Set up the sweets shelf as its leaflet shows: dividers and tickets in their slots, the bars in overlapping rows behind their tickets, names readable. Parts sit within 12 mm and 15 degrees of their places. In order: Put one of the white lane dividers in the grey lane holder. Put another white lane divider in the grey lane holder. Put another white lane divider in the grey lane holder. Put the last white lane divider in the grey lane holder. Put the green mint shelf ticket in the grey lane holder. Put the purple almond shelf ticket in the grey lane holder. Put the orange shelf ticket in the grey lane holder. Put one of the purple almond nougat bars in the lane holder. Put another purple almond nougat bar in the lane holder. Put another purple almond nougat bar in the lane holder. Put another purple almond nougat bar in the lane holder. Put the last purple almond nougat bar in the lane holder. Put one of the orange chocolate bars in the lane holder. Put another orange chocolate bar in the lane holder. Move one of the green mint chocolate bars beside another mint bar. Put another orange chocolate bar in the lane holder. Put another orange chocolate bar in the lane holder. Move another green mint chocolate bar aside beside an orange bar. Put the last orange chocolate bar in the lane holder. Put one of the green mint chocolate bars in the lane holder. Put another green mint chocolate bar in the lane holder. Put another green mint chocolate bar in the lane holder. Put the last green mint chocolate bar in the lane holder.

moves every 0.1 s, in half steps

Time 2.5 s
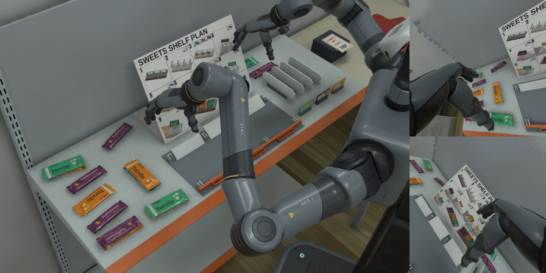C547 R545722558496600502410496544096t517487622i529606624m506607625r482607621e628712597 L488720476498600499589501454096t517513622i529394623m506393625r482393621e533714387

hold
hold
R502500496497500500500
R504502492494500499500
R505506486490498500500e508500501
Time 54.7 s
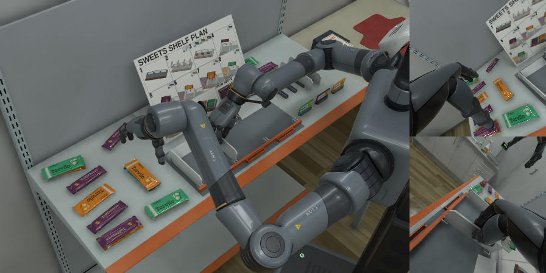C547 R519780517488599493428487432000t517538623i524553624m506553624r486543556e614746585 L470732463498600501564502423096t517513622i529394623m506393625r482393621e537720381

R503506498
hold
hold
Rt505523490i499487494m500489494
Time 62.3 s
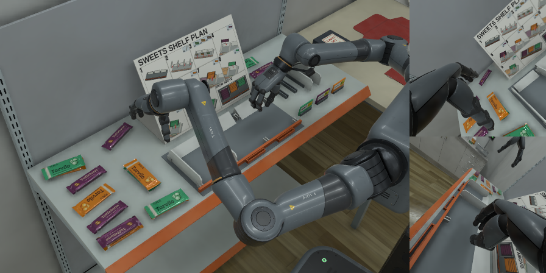C547 R556771549489599493417487446021t517528623i525565625m506565625r487540567e665738584 L474731483498600501555502417096t517513622i529394623m506393625r482393621e534719396

R564508607501492497500 L429498448500484500500
R564508607501490497500 L444500459499488503500
R565506608501490497500 L461500470499490503500
R561506610499492498500 L481500485
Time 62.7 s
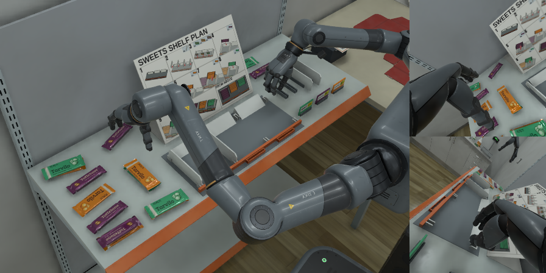C547 R571772575491599492421488439021t517528623i525565625m506565625r487540567e679733584 L461731473498600501564502423096t517513622i529394623m506393625r482393621e534718397

R559506609501492497500
R563504609501492497500
R566504610501492497500e520482499 L500500500
R563506600501492497500e512484501
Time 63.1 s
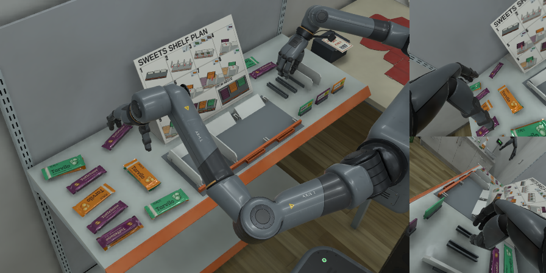C547 R585773599492599492425489435021t517528623i525565625m506565625r487540567e685730584 L461731473497600501564502423096t517513622i529394623m506393625r482393621e534718397

R556506586501492497500
R544506565
R531502545502496499500
R516502523
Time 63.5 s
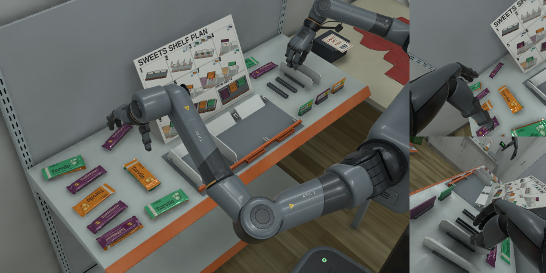C547 R593775612493599492428489432021t517528623i525565625m506565625r487540567e686729584 L461731473497600501564502423096t517513622i529394623m506393625r482393621e534718397

hold
R499500498
hold
hold
hold
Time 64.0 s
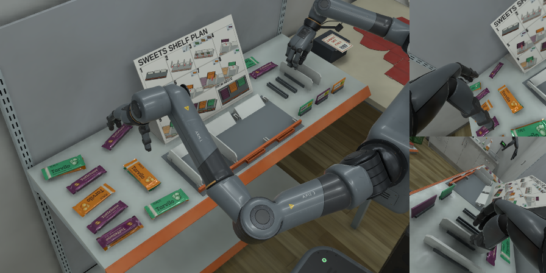C547 R593775612493599493428490432021t517528623i525565625m506565625r487540567e686729584 L461731473497600501564502423096t517513622i529394623m506393625r482393621e534718397

R502522499
R503542496
R503548496
R502540499
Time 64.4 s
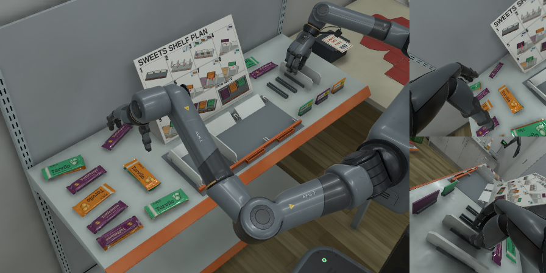C547 R594782611493599493428490432021t517528623i525565625m506565625r487540567e686732583 L461731473497600501564502423096t517513622i529394623m506393625r482393621e534718397

R502524499
hold
hold
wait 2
Rt500505500i500495500m500494500
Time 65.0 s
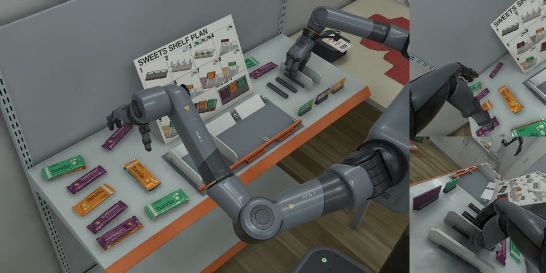C547 R594785611493599493428490432021t517528623i525565625m506565625r487540567e686733583 L461731473497600501564502423096t517513622i529394623m506393625r482393621e534718397

R500500500
Ri500495500m500494499
Rt500504500i500495500m500494499
Rt500504500i500495500m500494500
